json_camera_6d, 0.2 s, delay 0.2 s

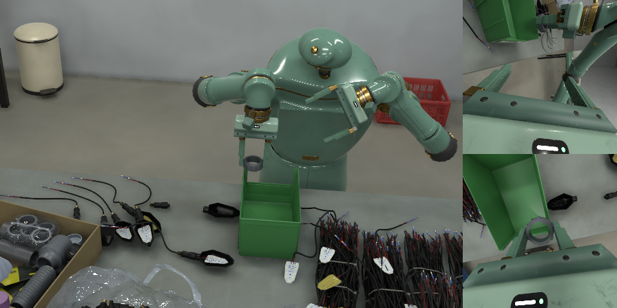R 58 20 1705, -7 93 36, -99 -9 5, 51. L 242 -93 1779, -90 43 11, -44 -89 -13, 110. Camera 1875, 4 -83 -55
{"right": {"position": [0.058, 0.020, 1.705], "rotation": [-0.076, 0.359, -0.930, -0.995, -0.089, 0.047], "gripper": 0.051}, "left": {"position": [0.242, -0.093, 1.779], "rotation": [-0.039, 0.163, -0.986, -0.443, -0.887, -0.129], "gripper": 0.110}}

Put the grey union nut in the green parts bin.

{"right": {"position": [0.103, 0.061, 1.725], "rotation": [-0.045, 0.359, -0.932, -0.998, -0.067, 0.023], "gripper": 0.041}, "left": {"position": [0.241, -0.094, 1.779], "rotation": [-0.039, 0.162, -0.986, -0.444, -0.887, -0.128], "gripper": 0.110}}
